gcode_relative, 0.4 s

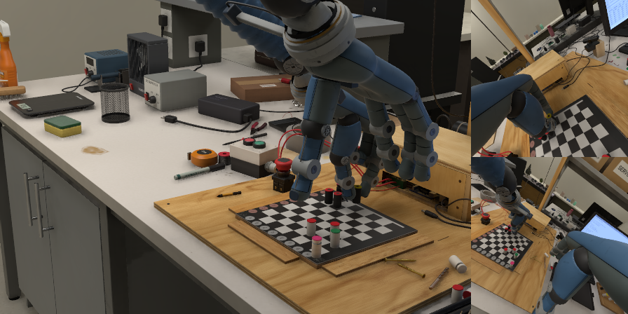R 639 -283 217, 0 0 -100, 100 0 0, 154, tips 26 -17 196, 37 167 199, 7 168 200, -22 168 194. L 889 -35 55, -1 0 -100, -100 0 1, 0, tips 27 -57 197, 30 -94 200, 11 -72 101, -19 -69 90. Camera -33 -989 583, 52 78 -34, 83 -55 0

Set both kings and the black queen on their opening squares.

T1 G91 G1 X0.0 Y-0.2 Z0.0
T2 G91 G1 X0.6 Y0.5 Z-7.2 A0.0 B0.0 C0.0 S1.2
T2 M100 (thumb) -0.8 10.5 3.0
T2 M100 (index) -1.4 -11.2 2.9
